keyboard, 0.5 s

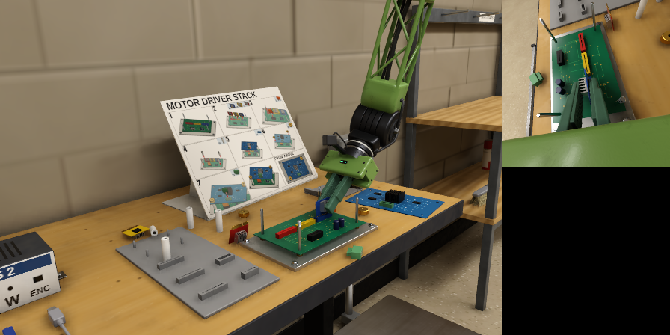R 133 317 805, -58 64 -50, -65 0 76, 14. Base. Camera 1157, -1 26 97, 100 5 0

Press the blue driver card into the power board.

> f2 s1 x14
